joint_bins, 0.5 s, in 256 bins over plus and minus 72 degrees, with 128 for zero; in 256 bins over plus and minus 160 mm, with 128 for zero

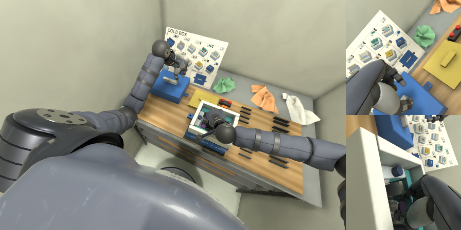R joints 69 27 -110 114 8 -69 64, 474 -27 95, 34 -22 -91, 73 67 11, 7, tips 16 32 124, 15 63 125, 7 45 63, -10 43 56, -22 42 51. L joints 29 17 -6 100 28 -90 -7, 591 230 199, 0 -1 -100, -94 33 0, 15, tips 15 -25 125, 15 -68 125, 6 -44 74, -10 -40 66, -22 -39 60. Torso joints 809. Base. Camera 110 30 683, 44 23 -87, 45 -89 0

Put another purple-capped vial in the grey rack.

128 128 128 128 128 128 128 23 126 115 131 127 140 132 128 128 128 128 128 128 128 128 128 136 135 131 130 148 116 113 72 128 134 128 128 121 128 128 128 128 128 128 128 128 128 128 128 128 128 128
